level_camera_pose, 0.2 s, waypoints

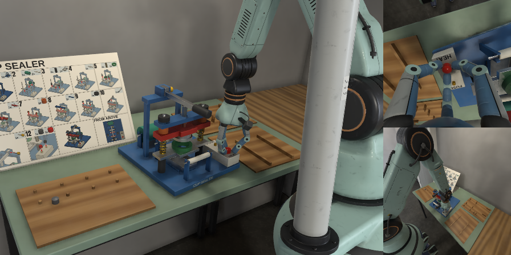R 147 505 946, 0 100 0, -99 0 15, 23, tips 0 -20 147, 16 10 146, -17 10 146. Base. Camera 571, 3 43 90, 100 -7 0
R537626486500600500401500515023t500500500i500500500m500500500 B500500500

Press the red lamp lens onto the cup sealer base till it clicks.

R537626487500600500401500515027t500498500i502501500m499500500
